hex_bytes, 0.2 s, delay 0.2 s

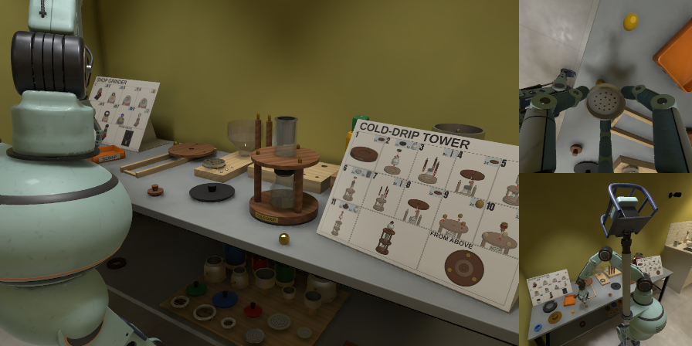R -579 360 1290, 0 100 0, 64 0 77, 54, tips 0 -36 146, 30 17 146, -30 17 146. Base. Camera 473, 0 34 94, 100 0 0

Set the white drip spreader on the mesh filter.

62E889753800800800B8E800800800800800800800800800800800800
